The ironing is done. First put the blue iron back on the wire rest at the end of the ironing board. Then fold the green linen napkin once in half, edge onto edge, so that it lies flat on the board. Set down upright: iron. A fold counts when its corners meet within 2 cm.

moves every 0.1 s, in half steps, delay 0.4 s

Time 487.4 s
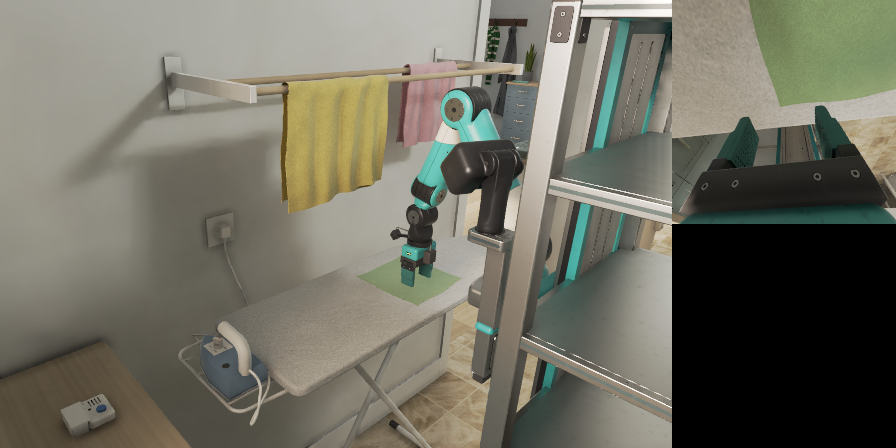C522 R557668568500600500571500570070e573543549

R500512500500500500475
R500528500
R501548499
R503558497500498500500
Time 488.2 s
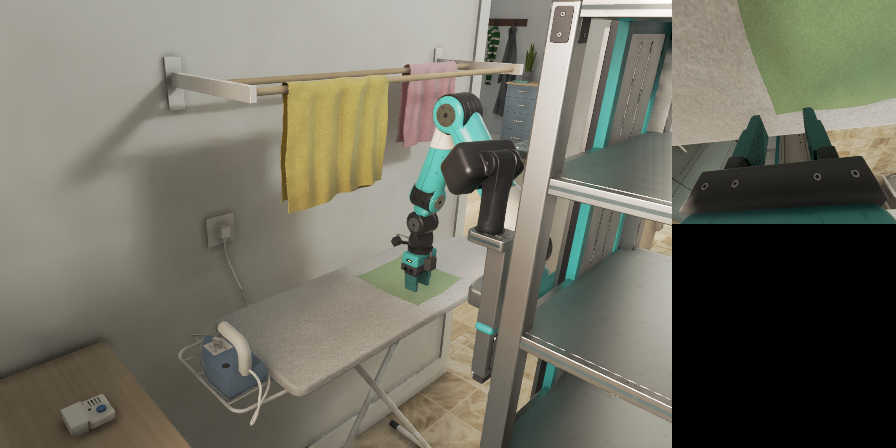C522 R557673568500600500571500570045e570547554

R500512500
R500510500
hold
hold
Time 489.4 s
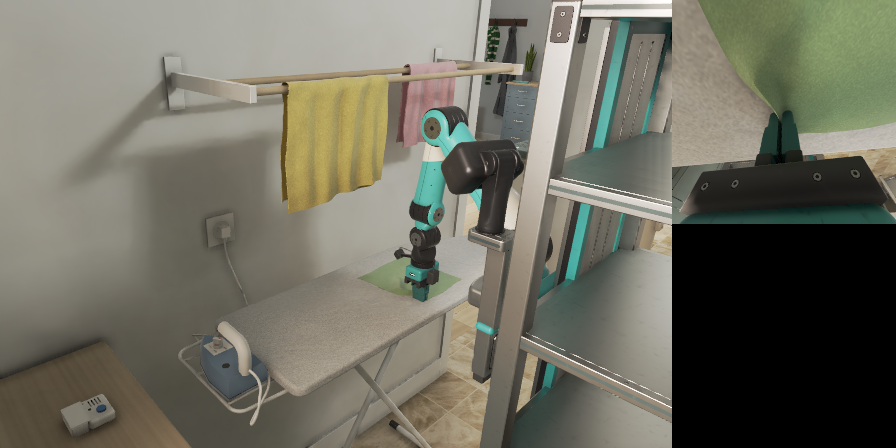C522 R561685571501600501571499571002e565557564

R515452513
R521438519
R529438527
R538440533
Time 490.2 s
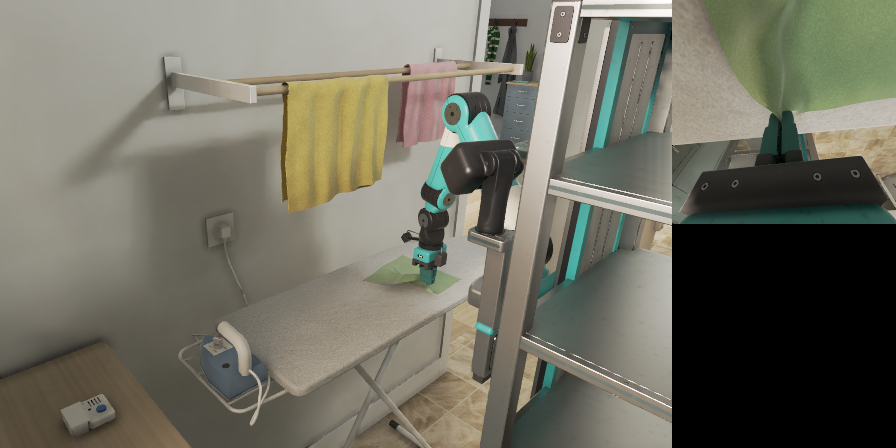C522 R567672577500600500570500571002e577548560

R555522547
R548534540
R539544532
R531546526
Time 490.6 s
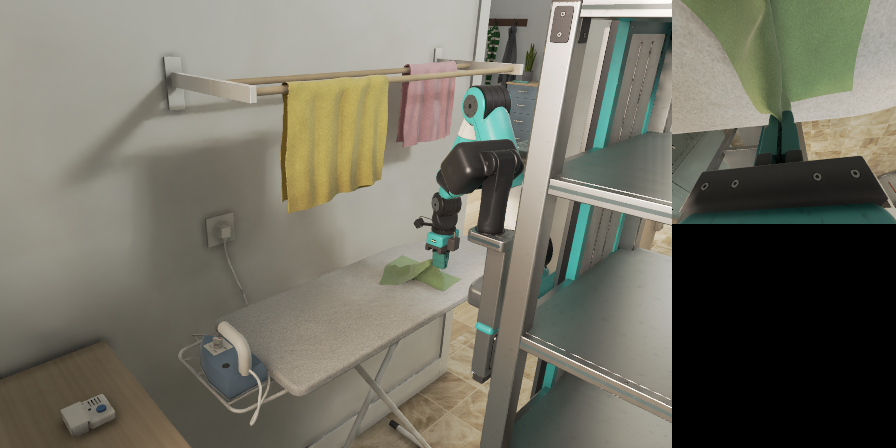C522 R576665585500600500570500571002e588543558

R521548519
R514546512
R507540507
R506532506
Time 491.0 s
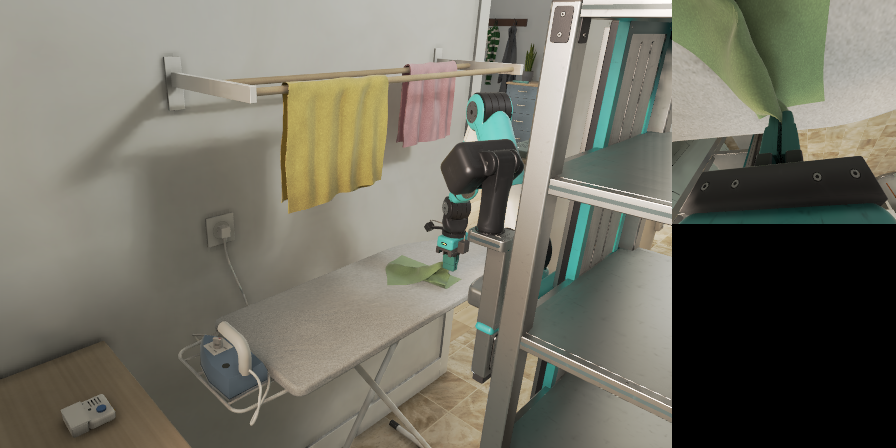C522 R587673594500600500570500571002e593548567

R503520503
hold
hold
hold
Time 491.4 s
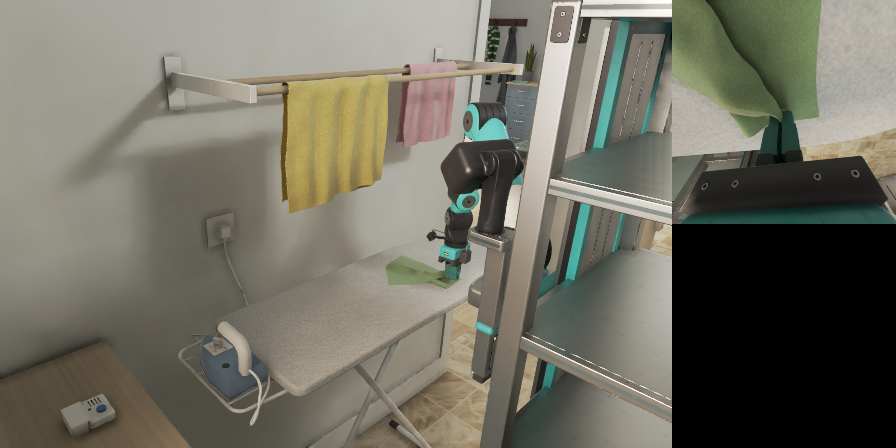C522 R590682597500600500570500571002e594556576

R500500500500500500540
R500500500500500500540
R500500500500500500540
R500500500500500500532
hold
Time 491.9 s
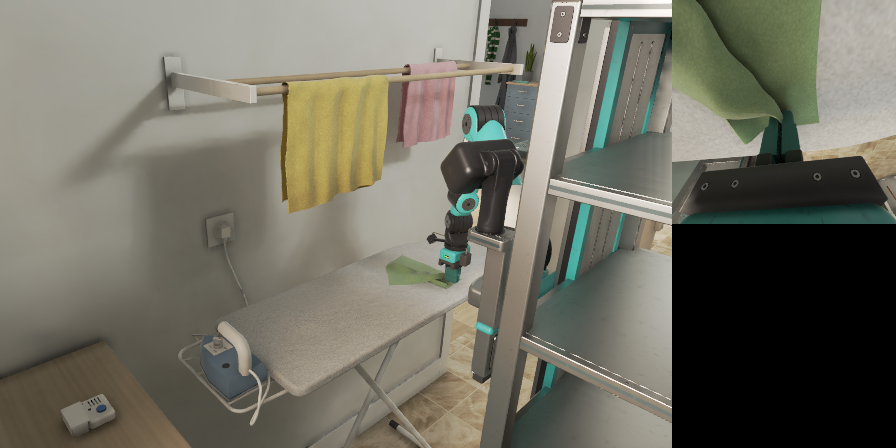C522 R590683597500600500570500571002e594558578

hold
R500492500
R500476500
R492458500
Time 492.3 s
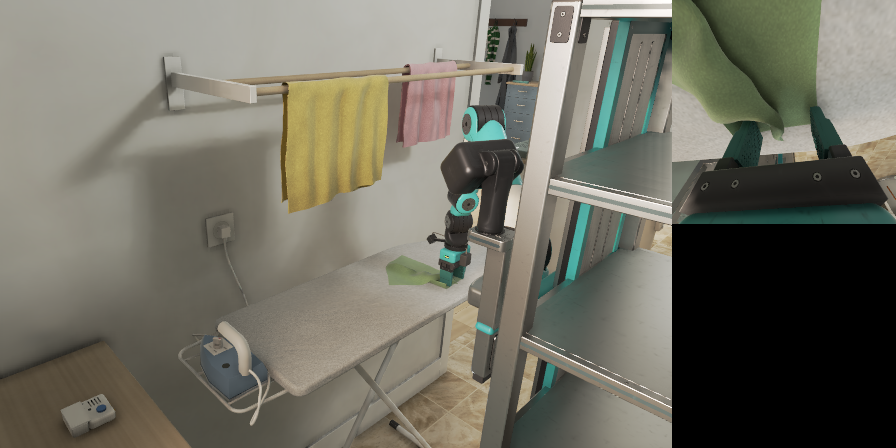C522 R590683597500600500570500571060e594558578

R479444501500498500500
R456448501500496500500
R432468502500492500500
R415486504500490500500
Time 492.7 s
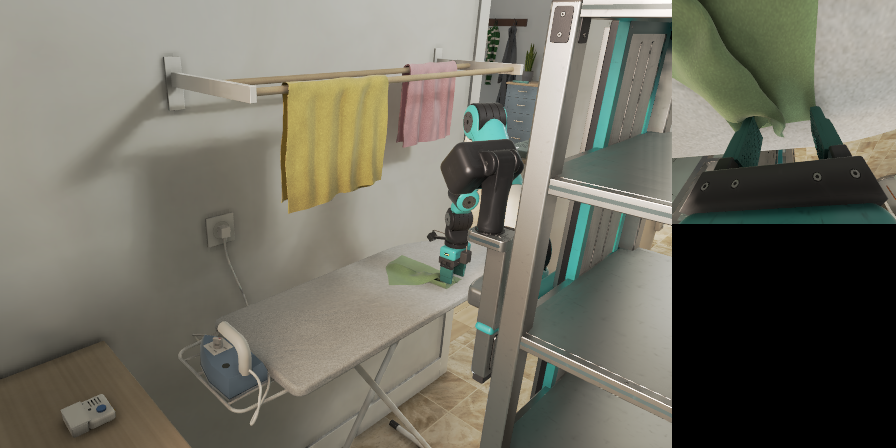C522 R590681597500600500570500571060e594556577

R408492506500490500500
R407496504500492500500
R407496504500490500500
R409496504500490500500
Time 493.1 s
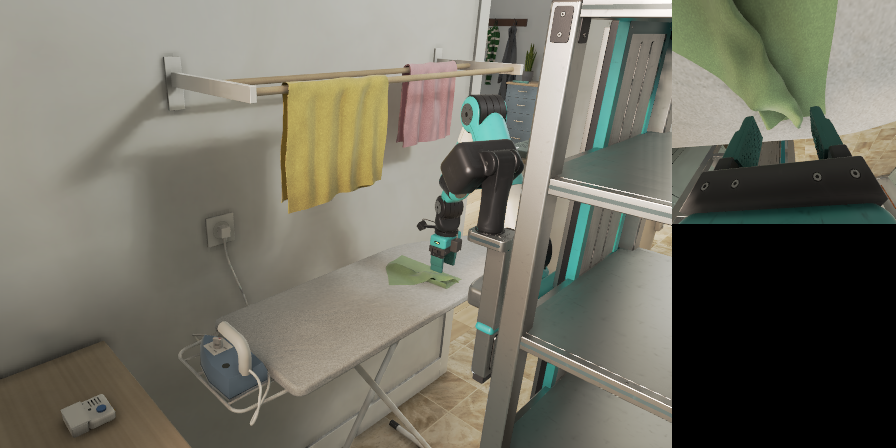C522 R579672597500600500568500574060e590550569

R414496503499492501500
R428496503499494501500
R448496504500494500500
R469498502
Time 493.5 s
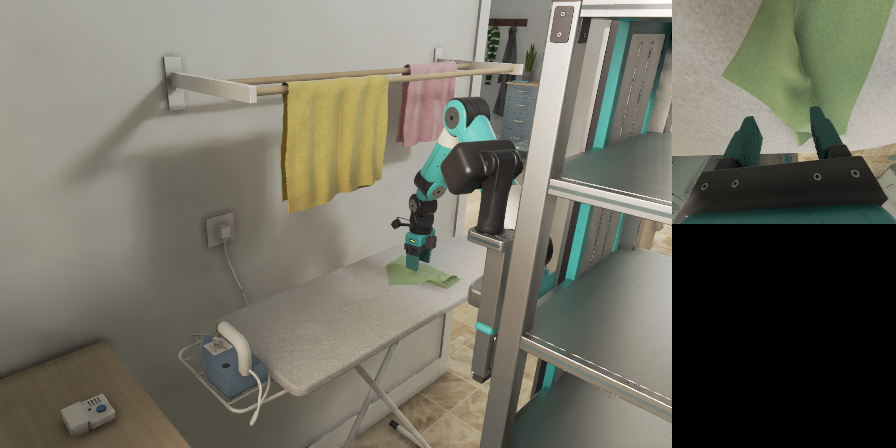C522 R563671598501600500563499577060e579551566

hold
R497500500
hold
hold
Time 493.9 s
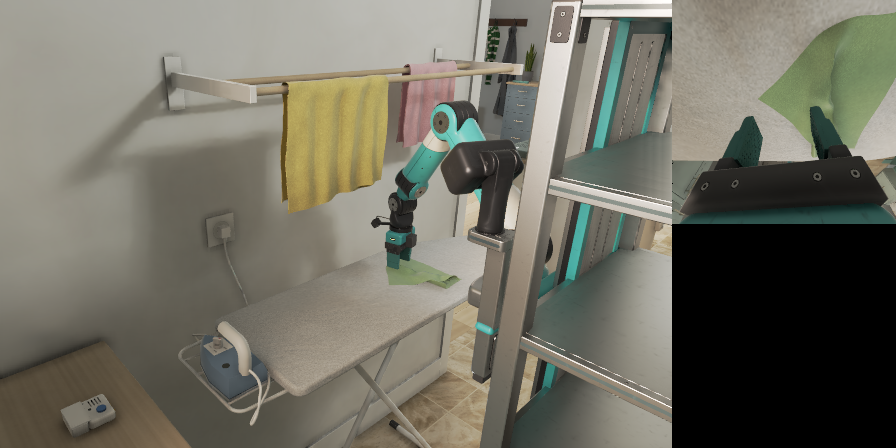C522 R548670599501600500559500581060e571554564

R497516494501506501485
R493534487501512501500
R489556480500518500500
R489564477500520500500
R492558483500514500500
